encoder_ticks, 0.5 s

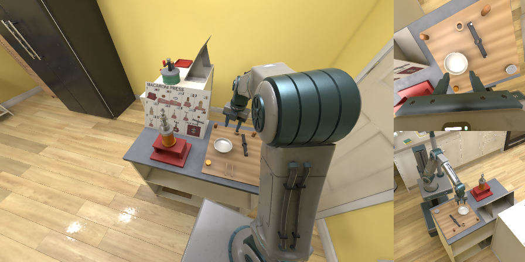R joints -49 21 -30 101 12 61 24, 496 199 985, 0 0 -100, -18 -98 0, 48. Torso joints 455. Camera -4 181 1465, 62 26 -74, 39 -92 0
1495,2288,1704,3202,2186,2741,2326,48,455

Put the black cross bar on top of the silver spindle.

1699,2382,1785,3243,2216,2597,1881,48,455
